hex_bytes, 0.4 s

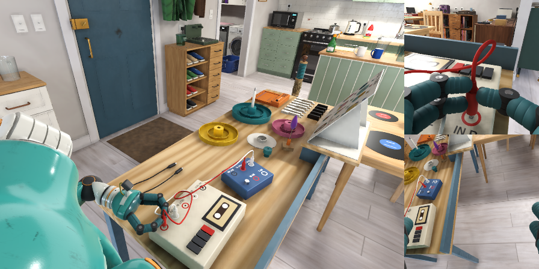R 251 174 34, 34 59 73, 81 22 -55, 126, tips 0 -75 146, 12 74 147, -12 74 147. L -79 515 401, 94 15 -30, -31 2 -95, 5, tips 0 13 130, 12 -8 130, -12 -11 131. Base. Camera 607, 2 52 85, 100 -4 0

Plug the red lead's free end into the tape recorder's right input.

80080080080080080000080080080080080080080080080078D7FB80D7FD7F67EFFFF800800800800800800800800800800800800
